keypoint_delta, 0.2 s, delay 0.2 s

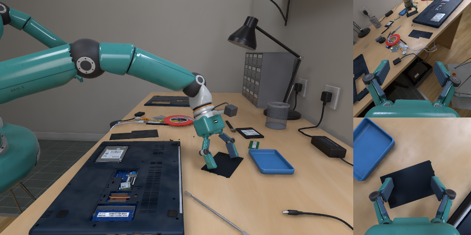R 130 289 529, 35 85 -40, -77 1 -64, 85. L -389 104 1004, 70 46 -55, -70 32 -63, 96. Camera 300, 0 29 96, 100 0 0

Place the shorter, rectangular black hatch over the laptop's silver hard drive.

R506504505490502475480501504 L501500500
